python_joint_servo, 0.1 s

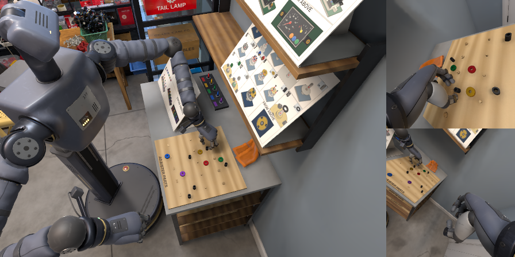R joints 36 77 -19 123 92 -73 -1, 441 -300 352, 0 0 -100, 76 64 0, 11, tips 17 28 107, 17 66 108, 6 43 74, -10 40 66, -21 39 60. L joints 67 54 -105 103 27 -40 70, 522 226 53, 0 0 -100, -97 24 0, 28, tips 14 -25 124, 24 -68 125, 7 -68 125, -10 -40 66, -21 -39 59. Torso joints 790. Base. Camera 662 -400 1082, -19 55 -81, 95 31 -1
right.servo_j([0.633, 1.352, -0.334, 2.141, 1.603, -1.278, -0.023])
right.gripper.move(0.011)
right.move_thumb(0.017, 0.028, 0.107)
right.move_index(0.017, 0.066, 0.108)
right.move_middle(0.006, 0.043, 0.074)
right.move_ring(-0.010, 0.040, 0.066)
right.move_little(-0.021, 0.039, 0.060)
left.servo_j([1.177, 0.938, -1.841, 1.792, 0.472, -0.690, 1.216])
left.gripper.move(0.028)
left.move_thumb(0.014, -0.025, 0.124)
left.move_index(0.024, -0.068, 0.125)
left.move_middle(0.007, -0.068, 0.125)
left.move_ring(-0.010, -0.040, 0.066)
left.move_little(-0.021, -0.039, 0.059)
torso.move(0.790)
base.move(0.000, 0.000, 0.000)

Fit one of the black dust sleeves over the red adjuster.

right.gripper.move(0.012)
right.move_middle(0.006, 0.043, 0.073)
right.move_little(-0.021, 0.039, 0.059)
left.servo_j([1.131, 0.917, -1.831, 1.748, 0.430, -0.665, 1.237])
left.move_thumb(0.015, -0.025, 0.124)
